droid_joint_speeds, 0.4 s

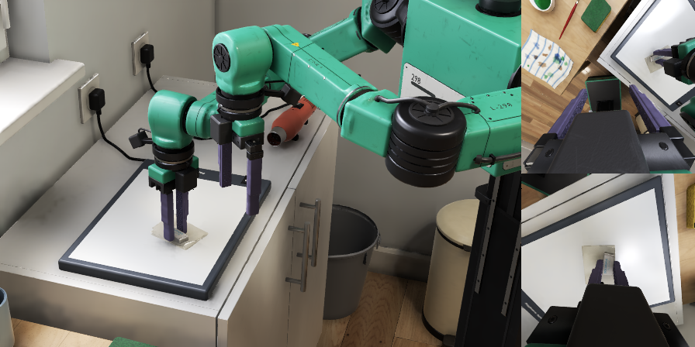R joints 37 46 -46 99 56 -95 -71, 478 -254 43, 0 0 -100, 95 32 0, 19. L joints 88 4 -82 87 87 -98 83, 443 -85 204, 0 0 -100, 0 -100 0, 80. Torso joints 780. Camera 969 920 896, -42 -75 -50, -88 47 3

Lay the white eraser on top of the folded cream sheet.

[0.00, -0.01, -0.01, -0.02, -0.01, 0.01, -0.01, 0.60, 0.00, 0.00, 0.00, 0.00, 0.00, 0.00, 0.00, 0.00, 0.000]
